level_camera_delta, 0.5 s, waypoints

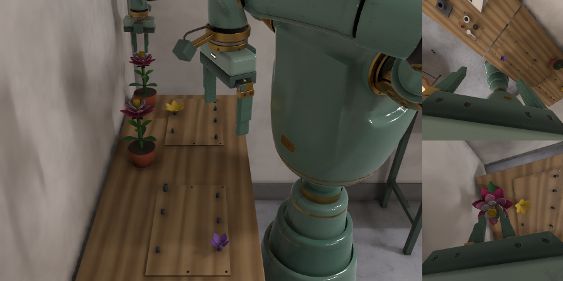R -262 614 1511, -4 100 2, 100 4 0, 30. L 27 370 634, 0 100 0, -44 0 90, 110. Base. Camera 858, 0 56 83, 100 -1 0

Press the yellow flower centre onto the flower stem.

R580470380 L500500500
